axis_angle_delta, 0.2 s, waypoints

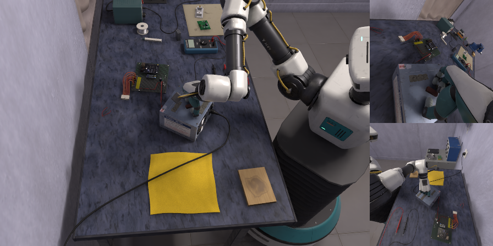R 367 -424 81, 0 0 -100, -50 -87 0, 21, tips 17 22 106, 18 71 107, 6 43 70, -10 41 61, -22 40 55. Camera 919 -51 869, -49 -35 -80, -64 77 6

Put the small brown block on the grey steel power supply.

position: 0.0 0.0 1.3; gripper: 1.8; thumb: -0.1 0.3 -0.1; index: 0.0 -0.3 -0.1; middle: 0.0 0.0 0.0; ring: 0.0 0.0 0.2; little: 0.1 0.0 0.1
